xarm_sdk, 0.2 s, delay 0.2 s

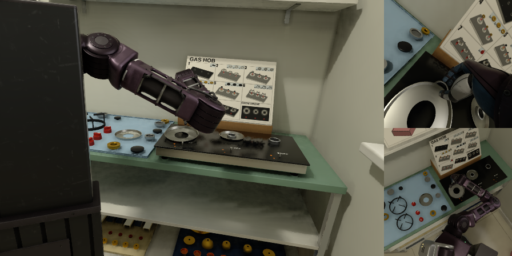R 266 -490 110, -5 4 -100, 78 -62 -6, 20, tips 12 23 105, 20 55 106, 5 55 105, -8 34 55, -18 33 50. Base. Camera -638 -135 417, 87 -37 -33, -37 -93 6
arm.set_servo_cartesian([265.6, -490.2, 110.4, -176.4, 0.2, 51.3])
arm.set_gripper_position(209)
arm.move_thumb(12.4, 23.0, 104.7)
arm.move_index(20.0, 55.2, 105.5)
arm.move_middle(5.0, 55.5, 105.4)
arm.move_ring(-8.2, 33.5, 55.4)
arm.move_little(-17.9, 32.6, 49.8)
base.move(0.0, 0.0, 0.0)

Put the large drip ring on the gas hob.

arm.set_servo_cartesian([266.4, -490.1, 96.2, -175.9, -0.1, 51.3])
arm.set_gripper_position(190)
arm.move_thumb(12.7, 23.4, 104.7)
arm.move_index(20.1, 54.7, 105.5)
arm.move_middle(5.0, 54.5, 105.4)
arm.move_ring(-8.2, 33.4, 55.4)
arm.move_little(-17.5, 32.7, 49.1)
